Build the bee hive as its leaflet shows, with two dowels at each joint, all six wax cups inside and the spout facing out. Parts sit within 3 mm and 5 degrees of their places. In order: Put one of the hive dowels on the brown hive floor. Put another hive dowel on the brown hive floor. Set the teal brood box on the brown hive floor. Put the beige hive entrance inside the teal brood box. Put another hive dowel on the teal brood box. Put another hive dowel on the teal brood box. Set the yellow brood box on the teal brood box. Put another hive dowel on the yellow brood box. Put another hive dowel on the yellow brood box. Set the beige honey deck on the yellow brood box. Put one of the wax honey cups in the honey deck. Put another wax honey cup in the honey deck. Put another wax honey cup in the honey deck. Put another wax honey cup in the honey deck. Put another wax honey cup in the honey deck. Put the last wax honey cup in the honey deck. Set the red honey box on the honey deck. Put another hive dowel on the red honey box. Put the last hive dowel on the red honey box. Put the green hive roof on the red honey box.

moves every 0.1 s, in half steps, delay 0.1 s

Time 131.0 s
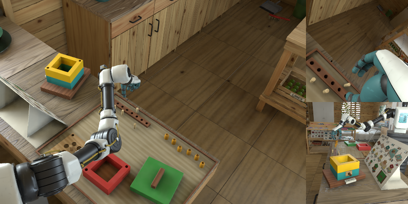C547 R498776518498600496546505589040t515519624i524574625m506575626r490540566l478539559e478749422

B477502484
B490501492
hold
hold
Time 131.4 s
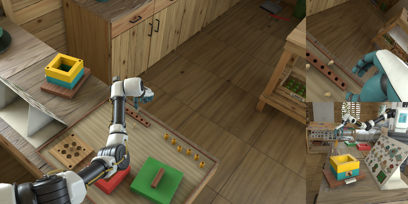C547 R511776502498600496550505586040t515519624i524574625m506575626r490540566l478539559e485749408

hold
hold
hold
hold
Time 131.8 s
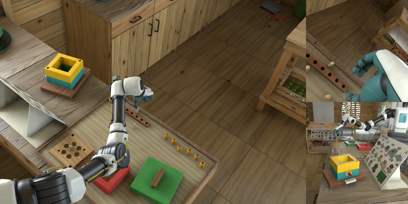C547 R510777504498600496550505586040t515519624i524574625m506575626r490540566l478539559e486749407

hold
hold
hold
hold
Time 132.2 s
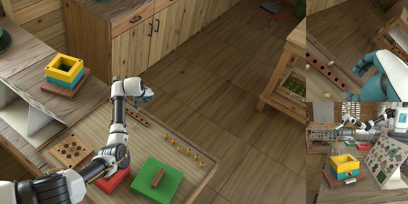C547 R510776503498600496551505586040t515519624i524574625m506575626r490540566l478539559e486749407

R486522484503498499500t500505500i500496500m500494499
R476550472505494498500
R478576472505492498500i500496500
R488586479505492498500t500503500i500499500
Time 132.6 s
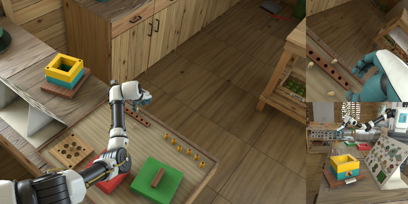C547 R508782501499600497549503587033t515522624i524571625m506571625r490540566l478539559e488753403

R494578486503494499500t501511497i499495499m500495498r500500498l501500499
R495560491501496498500t500503499i500499500m500498500r500500499l501500500
R497530496t501510498i499495499m500495499r500500498l501500498
R497508496t500498501i500501501m500501501r500500501l500500501
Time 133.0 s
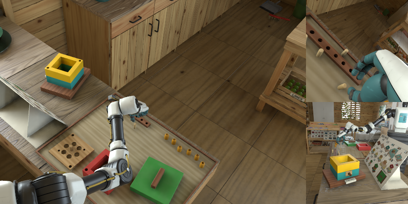C547 R506798498500600499545501589021t516530623i523567624m506566624r490540565l479539559e489760396

Rt500506499i500497499m500498499r500500499l500500499
Rt499493502i501502501m500503501r500500502l500500502
Rr500500501l500500501
R499506497
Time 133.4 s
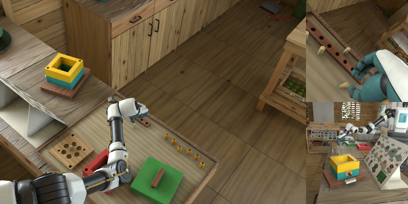C547 R506800498500600499545500589018t516532623i523566624m506566624r490540565l479539558e488760396

R500524500i500501500
R501536503t500499500
R501536503502500501500
R499530502
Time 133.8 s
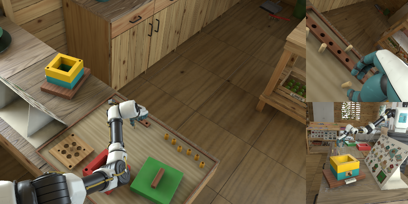C547 R507805499500600499545501589027t515526625i524568625m506568625r490540566l479539560e486761397

R498526499
R499514497
hold
hold
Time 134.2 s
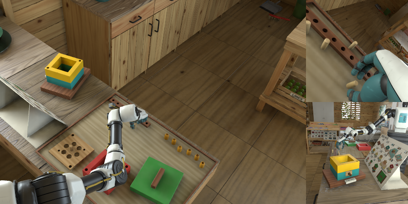C547 R507811499500600500545500589028t515525625i524568625m506568625r490540566l479539560e484763397

R497496496
hold
Rt500506500i500496500m500495500
R499496497
Rt500506500i500495500m500495500
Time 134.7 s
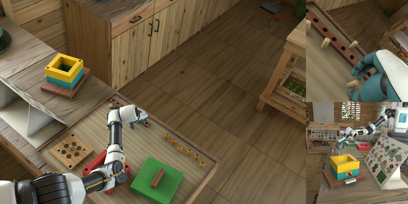C547 R507811499500600500545500589023t515528625i524566625m506566625r490540566l479539560e484763397

Rt500505500i500495500m500495500
Rt500505500i500495500m500495500
Rt500505500i500495500m500495500
Rt500505500i500495500m500495500
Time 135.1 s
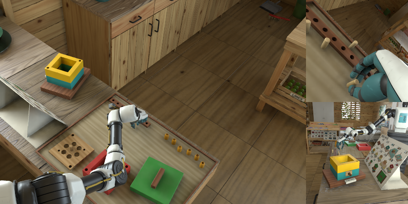C547 R507811499500600500545500589010t515535625i524560625m506559625r490540566l479539560e484763397

Rt500505500i500495500m500495500
Rt500500499i500495500m500499500
R499490497t500504498i499499499m500499499
R499482497t501509497i499498499m500497498r500500499l500500499
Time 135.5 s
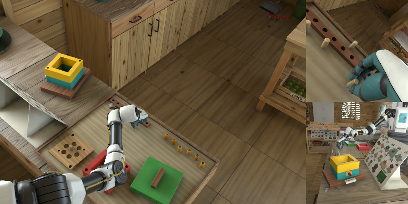C547 R507811499500600500545500589005t515536625i524556626m506556626r490540566l479539560e484763397

R499472497t501513496i499497498m500495497r500500497l501500497
R497462496t501510498m500496499
R495440496t500508498r500500497l501501497
R491418496m500496498r500500497l501500498
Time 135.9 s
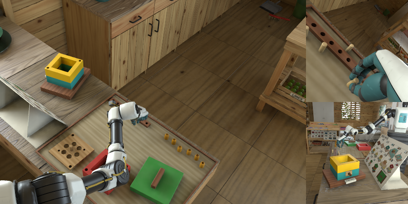C547 R507805499500600500545500589003t515538624i524557625m506557626r490540563l479539557e486762397

R487400494500498500500l500500498
R481392493m499495498r500500497l500500498
R473394496t501509497m499495498l500500498
R462404497t501510497i499495499r500501497l500501498
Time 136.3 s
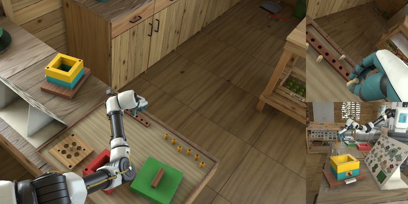C547 R504785498500600500544500590003t515538625i524556625m506556625r490540560l479540554e491757397

R445432498t501511496i498495498m500494497l500501498
R438462499i498494498r500501498
R456484499t501511496i498493497m500495498l500501499
R483492498r499501499l500501499
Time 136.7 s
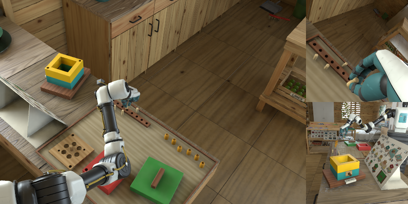C547 R493773498500600500544500590002t515539624i524557625m506555625r490541557l479541552e487756401

hold
hold
Rr500501499
R497496496
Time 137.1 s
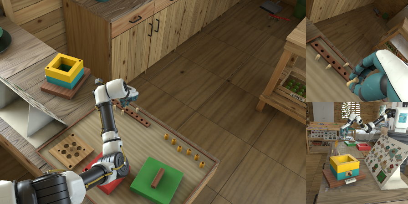C547 R493773498500600500544500590002t515539624i524557625m506555625r490542557l478542551e486756402

hold
B504498507
B512495519
R498500504498500499500 B521491531
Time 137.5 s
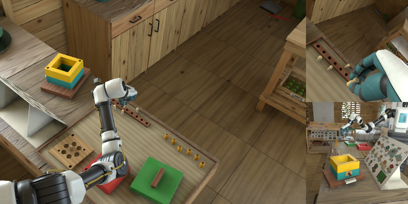C547 R490772500500600500543500590002t515539624i524557625m506555625r490542556l478542551e485757403

R497504510 B529489542
B536486553
B541485560
B544484565
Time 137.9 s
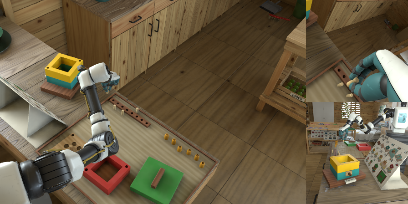C547 R465773526500600499530501596002t515539624i524557625m506555625r490542556l478542551e474756426

B544484566
B544484566
B542485563
B538486557
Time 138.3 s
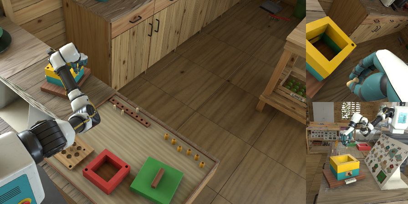C547 R423773555500600499510501599002t515539624i524557625m506555625r490542556l478542551e453757458

B533487549
B525490537
B517493525
B508497513
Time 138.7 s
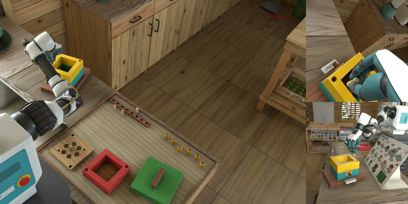C547 R391774569501600499497501600002t515539624i524557625m506555625r490542556l478542551e433757479

hold
Rt500510497
hold
hold
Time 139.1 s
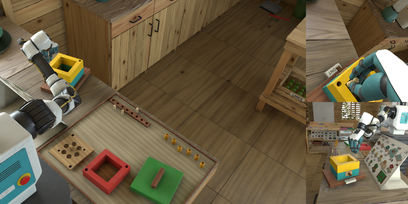C547 R389772569500600500495500600002t515539624i524557625m506555625r490542556l478542551e430756482

hold
hold
hold
hold
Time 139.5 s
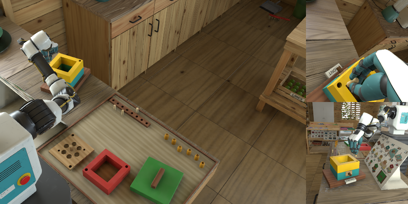C547 R389773570500600499495501600002t515539624i524557625m506555625r490542556l478542551e429756482

R493510490504500502500
R486524490505500504500
R487528492504500502500
R493520497
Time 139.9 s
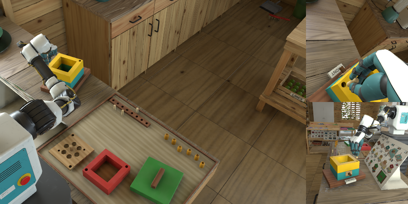C547 R387777569499600501495498600002t515539624i524557625m506555625r490542556l478542551e429758481

R496510498
R498502497
hold
hold
R502496499
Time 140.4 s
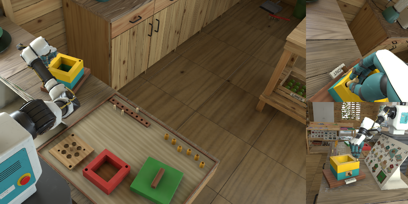C547 R386779569499600502495498600002t515539624i524557625m506555625r490542556l478542551e428760479

R503498500
R502504499
R500510497
R499512496
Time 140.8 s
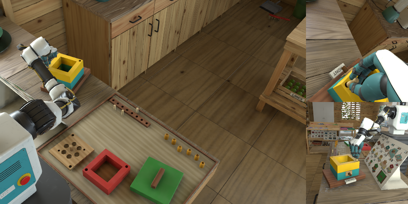C547 R387780569499600502495498600002t515539624i524557625m506555625r490542556l478542551e429760479

R499508496
R499506498
R499504498
R500502497
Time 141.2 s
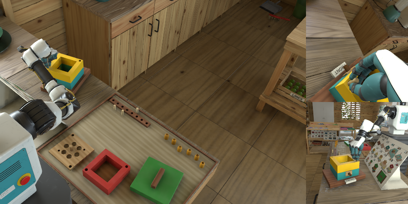C547 R386783569499600502495498600002t515539624i524557625m506555625r490542556l478542551e429761479

hold
hold
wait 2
Rt500508497i499495498m500497498
Rt500503499i500498499m500499499
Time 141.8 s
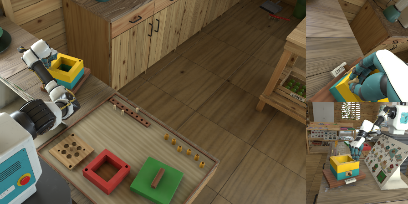C547 R386783569499600502495498600002t515539624i524557625m506555625r490542556l478542551e429761478

Rt500499500i500501500m500501500
Rt500497500i500503500m500503500
Rt500495500i500505500m500505500
Rt500486500i500513500m500514501r500500503l500499501
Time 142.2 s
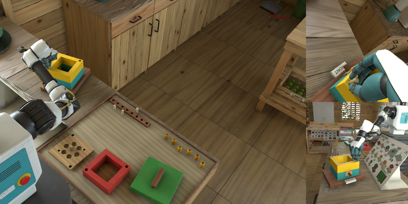C547 R387783569499600502495498600005t515537625i524559625m506556625r490542556l478542551e429761478

Rt500489500i499511500r500499504l501498505
Rt500493500i499505500m500507500r500500505l500499504
Rr500500504l500499503
Rr500500503l500500502
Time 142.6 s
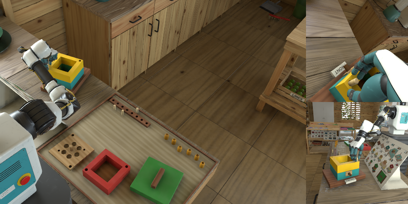C547 R387784569499600502495498600029t515525624i524570625m506569625r490542560l479540555e429761478

R499494496
R499488496r500500502l500500502
R500478497
R500462497l500500502
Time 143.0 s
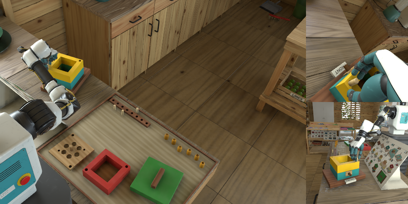C547 R386783569499600502495498600028t515525624i523568625m506568625r490542563l478540557e429761478

R500450497r500499501
R500450497l501500501
R500458497r500499501
R499474496r500499501
